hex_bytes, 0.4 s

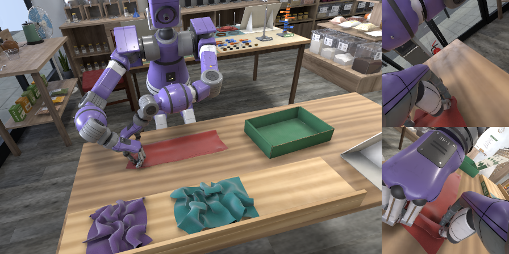R -269 634 697, 3 100 1, 98 -3 22, 0, tips 17 42 123, 22 55 125, 5 54 125, -13 50 122. L -298 635 793, 3 100 1, 97 -3 22, 0, tips 16 -44 122, 21 -58 125, 4 -57 124, -13 -53 122. Base. Camera 658, -4 57 82, 100 7 0

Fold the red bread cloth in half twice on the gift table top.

8017EB81D800800800E6B7DE6D38628038CA83780288381B8008937FF8017F3813800800800E657E092586280E7618347FC7AF81E8007A3800800800800
